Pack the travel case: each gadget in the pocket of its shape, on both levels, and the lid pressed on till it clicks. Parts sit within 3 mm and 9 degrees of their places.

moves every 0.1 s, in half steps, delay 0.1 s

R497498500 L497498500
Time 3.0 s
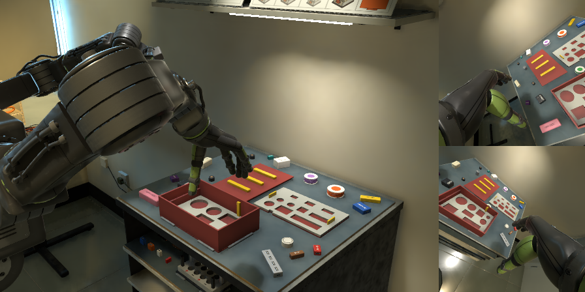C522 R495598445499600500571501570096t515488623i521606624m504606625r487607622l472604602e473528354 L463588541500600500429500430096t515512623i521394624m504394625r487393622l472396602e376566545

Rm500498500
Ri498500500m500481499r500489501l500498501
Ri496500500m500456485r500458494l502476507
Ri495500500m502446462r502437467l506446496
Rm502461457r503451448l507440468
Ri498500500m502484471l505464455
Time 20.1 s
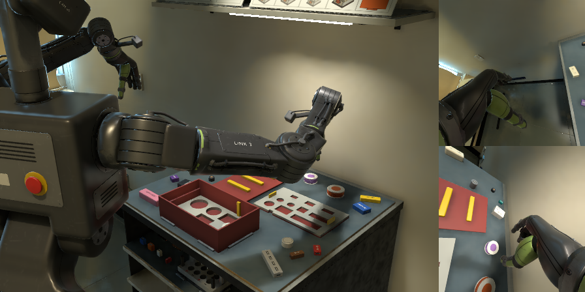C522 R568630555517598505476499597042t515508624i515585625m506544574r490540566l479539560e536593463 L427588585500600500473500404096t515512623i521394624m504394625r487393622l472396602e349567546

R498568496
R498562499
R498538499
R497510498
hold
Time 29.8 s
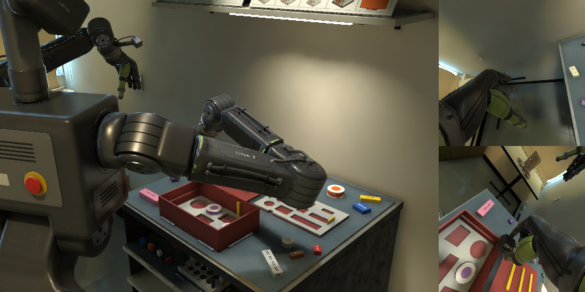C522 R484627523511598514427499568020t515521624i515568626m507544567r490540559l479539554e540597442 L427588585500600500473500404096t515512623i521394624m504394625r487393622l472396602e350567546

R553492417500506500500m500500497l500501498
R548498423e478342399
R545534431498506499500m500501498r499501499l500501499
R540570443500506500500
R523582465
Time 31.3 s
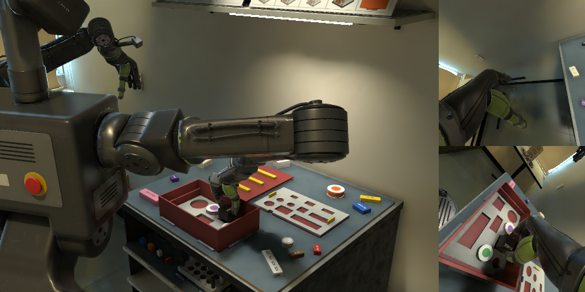C522 R501644496512599512432500573021t515521624i515568626m507545563r490543556l478541551e538560413 L427588585500600500473500404096t515512623i521394624m504394625r487393622l472396602e350567546

R496506499
R498506499
R498504499
hold
hold
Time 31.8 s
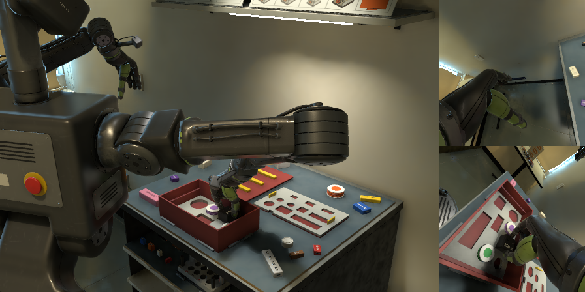C522 R501645496512598512432500573021t515521624i515569626m507545563r490543556l478541551e539562413 L427588585500600500473500404096t515512623i521394624m504394625r487393622l472396602e350567546

hold
Rt501507499i501493498
R500496497t501500500i500499500
Rt500498500i500502500
Rt500496500i500504500
R500494497t499490500i500512500m500499503r500499502l500499502
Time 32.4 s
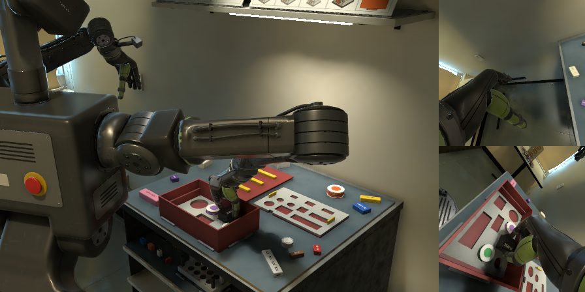C522 R501645496512598512432500573024t515519624i515571626m507545563r490543556l478541551e539561413 L427588585500600500473500404096t515512623i521394624m504394625r487393622l472396602e350567546

R498486499t500491500i500512500m500499507r500497503l501497503
R499464502500500500500t500496500i500507500m500498507r500498506l501498505
R503440510500502500500m500500506r500499504
R517424539501506498500m500500505l500500502
R532426569501508496500r500500502l500500502
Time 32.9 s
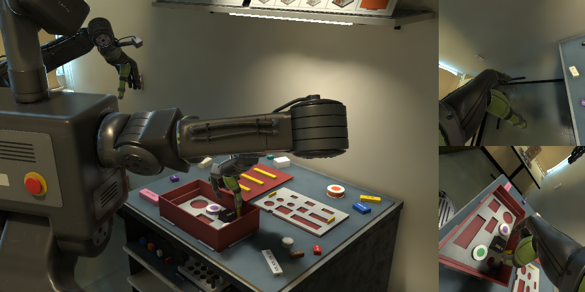C522 R503636498513598512433500574037t515511624i515582626m507543571r490540562l479539556e538558411 L427588585500600500473500404096t515512623i521394624m504394625r487393622l472396602e350567546

R545452592501512496500r500500502
R554480606502514494500r500500502
R557500611502514494500r500500502l501500502
R557508611501514493500r500500502e499614601
R557510611502516491500r500500502l500500501
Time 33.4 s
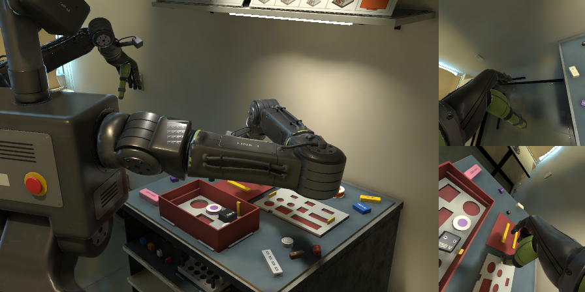C522 R517629525518598511441502581036t515511624i515582626m507543574r490540565l479539559e542583426 L427588585499600500473500404096t515512623i521394624m504394625r487393622l472396602e350567546

R556510613503516490500
R556512610500514490500
R557512611500514490500
R559512613503514490500
R557514611503514490500
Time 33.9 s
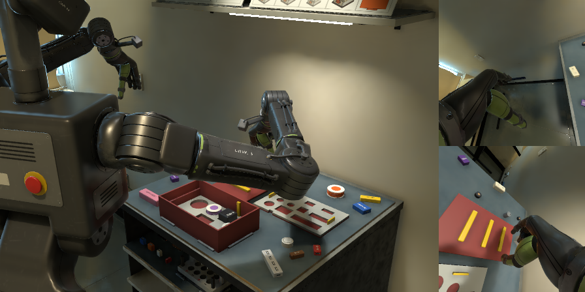C522 R533632555526596508453505588036t515511624i515582626m507543574r490540566l478539559e537599455 L427588585500600500473500404096t515512623i521394624m504394625r487393622l472396602e349566546

R554518606502514491500
R550522598502512491500
R541532578502510491500
R529544554502508491500
R519534528
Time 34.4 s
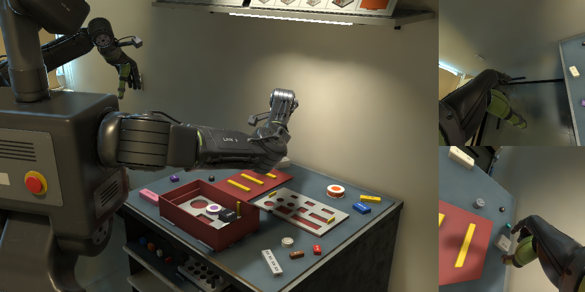C522 R547639580531595504464508593036t515511624i515582626m507543574r490540566l478539559e524598483 L427588585500600500473500404096t515512623i521394624m504394625r487393622l472396602e349566546

R508514509
R503500500
hold
Rt500502500i500498500
R500504500501500496500t500505500i500496500
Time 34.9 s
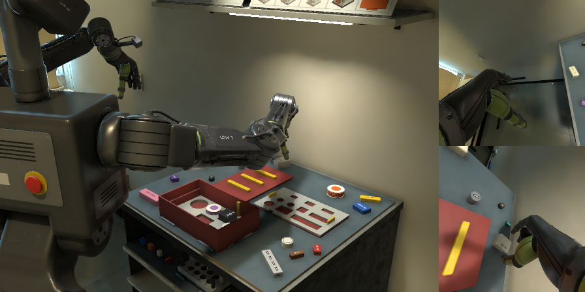C522 R549643583533594505465508593036t515511624i515582626m507543574r490540566l478539559e520597488 L427588585500600500473500404096t515512623i521394624m504394625r487393622l472396602e349566546

R504514501501502493500i500495500
R504524501t500499500i500499500
R500526500t500504499i500495499r500500499
R498520499t499500500i500498500r500499500
R497506498t500505500i500494500m500500499r500500499
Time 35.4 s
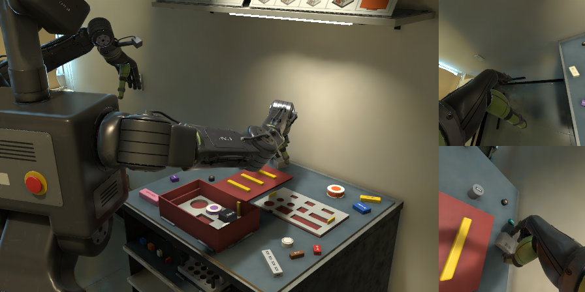C522 R550649583536593505466509593028t515516624i515576625m507543574r490540566l478539559e519599488 L427588585500600500473500404096t515512623i521394624m504394625r487393622l472396602e349566546

R497498498t500501500i500501500m499500500r500500501
hold
Rt500501500i500497500m500500501
R497496498t500504500
hold
Rt500504500i500495500
